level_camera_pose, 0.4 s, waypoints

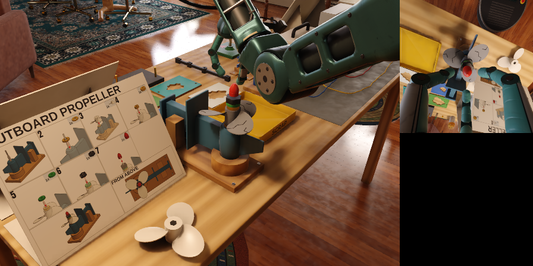R 88 377 835, 0 100 0, -76 0 -65, 54, tips 0 -35 153, 30 18 152, -31 18 152. Base. Camera 674, 0 55 83, 100 0 0
R522594459500600500424500435054t500500500i500500500m500500500 B500500500

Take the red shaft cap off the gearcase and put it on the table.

R521602459500600500424500435054t500501499
